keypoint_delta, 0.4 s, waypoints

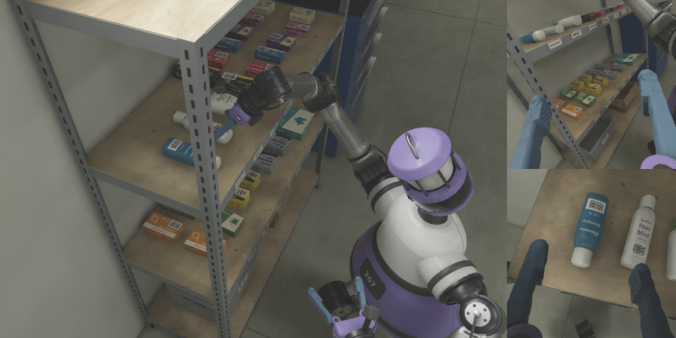R -82 741 862, -60 77 23, 39 2 92, 94. L 191 924 497, -25 7 97, 97 1 25, 100. Camera 1404, 0 72 69, 100 0 0

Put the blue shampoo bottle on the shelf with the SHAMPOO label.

R505495498500499499500500499 L500500500
